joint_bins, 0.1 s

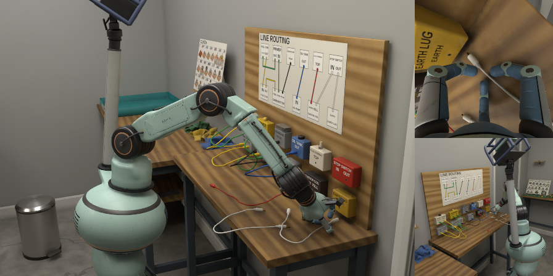R joints 50 51 80 67 46 66, 517 -421 11, 63 16 -76, -73 -18 -65, 26, tips 0 -21 133, 18 10 133, -18 11 133. Torso joints 280. Base. Camera -290 -1508 714, 33 90 -29, 94 -35 -2

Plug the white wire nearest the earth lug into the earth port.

126 129 125 129 126 130 47 128 128 128 128 128 128 128 128 128 128 128 128 128
